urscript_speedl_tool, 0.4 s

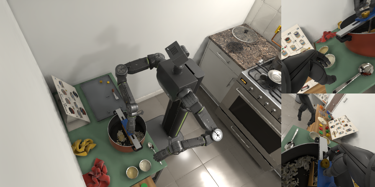R 28 1443 693, 1 100 0, -4 0 -100, 16, tips 3 18 105, 22 58 106, 6 37 59, -8 33 54, -18 33 48. L 221 1497 534, -11 97 21, 88 0 48, 35, tips 13 -15 105, 18 -63 105, 3 -63 105, -10 -64 102, -24 -66 92. Base. Camera 1620, 5 81 59, 100 -6 0

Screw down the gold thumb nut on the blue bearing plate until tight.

speedl(in_tool([0.000, 0.000, 0.000, 0.00, 0.00, 0.00]), a=5) # right
rq_move(255) # right
set_thumb([0.020, 0.031, -0.003]) # right
set_index([-0.014, -0.031, -0.007]) # right
set_middle([0.000, 0.000, 0.000]) # right
set_ring([0.000, 0.000, 0.000]) # right
set_little([0.000, 0.000, 0.000]) # right
speedl(in_tool([0.000, 0.000, 0.000, 0.00, 0.00, 0.00]), a=5) # left
rq_move(142) # left
set_thumb([0.000, 0.000, 0.000]) # left
set_index([0.000, 0.000, 0.000]) # left
set_middle([0.000, 0.000, 0.000]) # left
set_ring([0.000, 0.000, 0.000]) # left
set_little([0.000, 0.000, 0.000]) # left
set_base([0.000, 0.000, 0.000])
